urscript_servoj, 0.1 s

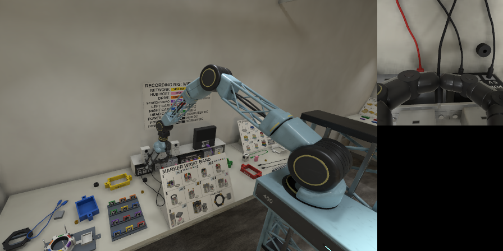R joints 81 63 11 78 -9 36 -68, 296 -771 916, 10 -4 -99, 99 -3 10, 0, tips 0 -13 158, 30 102 174, 0 9 160, -30 94 176. Torso joints 692. Base. Camera 649 215 1636, -45 -80 -39, -88 47 5
servoj([1.4208, 1.1059, 0.1941, 1.3611, -0.1507, 0.6273, -1.1882])
rq_move(255)
set_thumb([0.000, -0.013, 0.158])
set_index([0.030, 0.102, 0.174])
set_middle([0.000, 0.009, 0.160])
set_ring([-0.030, 0.094, 0.176])
set_torso([0.692])
set_base([0.000, 0.000, 0.0000])

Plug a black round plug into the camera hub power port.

servoj([1.4237, 1.1832, 0.1968, 1.3185, -0.1592, 0.5912, -1.2111])
rq_move(254)
set_thumb([0.000, -0.004, 0.153])
set_index([0.030, 0.108, 0.170])
set_middle([0.000, -0.006, 0.151])
